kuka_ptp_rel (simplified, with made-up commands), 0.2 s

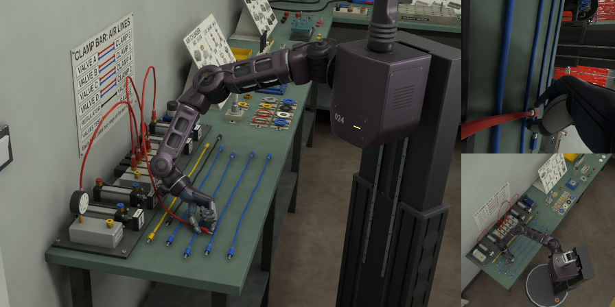R joints 69 46 -119 66 154 -69 164, 407 -186 11, 24 69 -68, -96 27 -7, 12, tips 13 22 104, 12 57 105, 5 37 62, -8 34 56, -18 32 50. Torso joints 770. Base. Camera 1131 990 924, -50 -74 -45, -84 55 3

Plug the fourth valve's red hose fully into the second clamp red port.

GRIP(12.4)
SET_index({index_x 0.0, index_y -0.2, index_z 0.9})
